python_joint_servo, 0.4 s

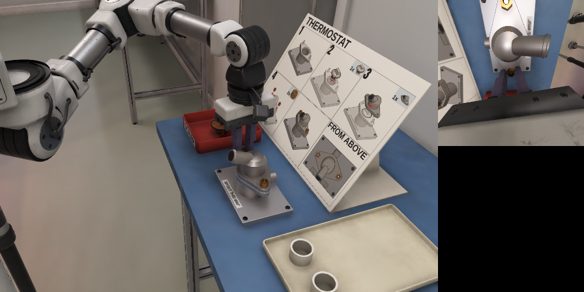R joints -42 107 80 119 70 90 14, 624 -143 81, 0 -2 -100, -100 4 0, 19. Torso joints 558. Camera 231 -688 568, 42 69 -58, 86 -52 0
arm.servo_j([-0.740, 1.864, 1.391, 2.074, 1.227, 1.565, 0.245])
arm.gripper.move(0.019)
torso.move(0.558)

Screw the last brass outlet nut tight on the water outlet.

arm.servo_j([-0.740, 1.864, 1.391, 2.074, 1.227, 1.565, 0.247])
arm.gripper.move(0.030)
